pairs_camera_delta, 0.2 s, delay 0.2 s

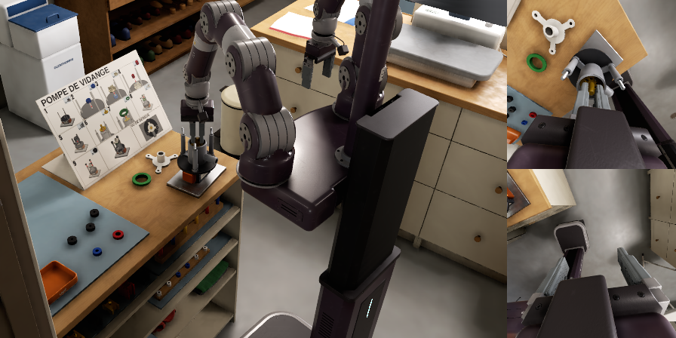R 195 -280 1743, -6 78 62, 67 -43 61, 94. L -171 -95 1721, -6 78 62, 100 0 9, 14. Base. Camera 1159, 6 -78 -62

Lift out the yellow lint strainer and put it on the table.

R: position x=+0 y=+0 z=+0 rotation rx=+0.1 ry=+0.0 rz=+0.0 | L: position x=+1 y=-7 z=-6 grip=-14 | base forward=+0 left=+0 turn_left=+0.0
